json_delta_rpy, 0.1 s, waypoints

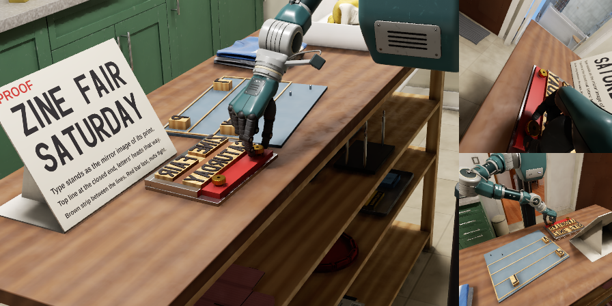R 357 -5 38, 0 0 -100, 18 98 0, 17, tips 15 25 124, 15 68 125, 6 44 67, -10 42 59, -22 41 53. Base. Camera -291 1236 664, 45 -79 -41, -88 -48 -5

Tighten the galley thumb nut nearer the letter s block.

{"arm": {"position": {"x": 1.8, "y": 0.3, "z": 0.4}, "rotation": {"roll": 0.1, "pitch": 0.0, "yaw": 14.1}, "thumb": {"thumb_x": -0.2, "thumb_y": -0.5, "thumb_z": 0.0}, "index": {"index_x": -0.1, "index_y": 1.5, "index_z": 0.0}, "middle": {"middle_x": 0.0, "middle_y": -1.8, "middle_z": 5.5}, "ring": {"ring_x": 0.0, "ring_y": 0.0, "ring_z": 4.0}, "little": {"little_x": 1.1, "little_y": -1.6, "little_z": 4.6}}, "base": {"forward": 0.0, "left": -0.1, "turn_left": 0.0}}
